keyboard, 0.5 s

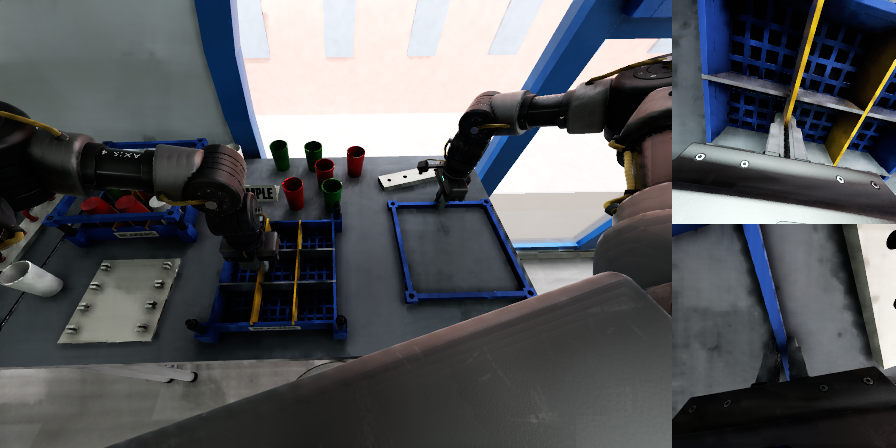R 311 587 496, 0 100 0, -3 0 100, 12. L -177 557 272, 0 100 1, 100 0 3, 3. Base. Head -17 54. Camera 1450, 0 81 58, 100 0 0

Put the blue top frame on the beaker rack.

R> x12 L> a2 f11 x3
